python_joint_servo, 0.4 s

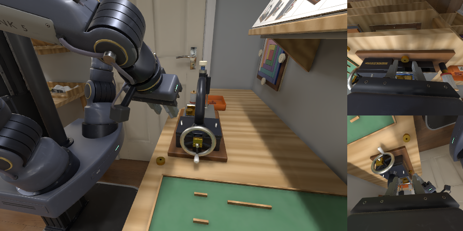R joints -17 9 -8 102 20 58 -77, 435 -84 166, 16 60 -78, -97 24 -1, 38. L joints -32 10 -6 124 -48 33 51, 424 109 71, 50 -7 -87, 14 99 0, 39. Torso joints 362. Base. Camera 515 -451 335, -15 89 -44, 99 16 -1
right.servo_j([-0.302, 0.159, -0.134, 1.784, 0.345, 1.008, -1.346])
right.gripper.move(0.038)
left.servo_j([-0.550, 0.169, -0.103, 2.170, -0.842, 0.581, 0.888])
left.gripper.move(0.039)
torso.move(0.362)
base.move(0.000, 0.000, 0.000)

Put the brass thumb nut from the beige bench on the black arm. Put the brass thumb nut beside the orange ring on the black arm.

right.servo_j([-0.162, 0.177, -0.159, 2.070, 0.578, 0.722, -1.656])
left.servo_j([-0.551, 0.170, -0.103, 2.169, -0.842, 0.582, 0.889])
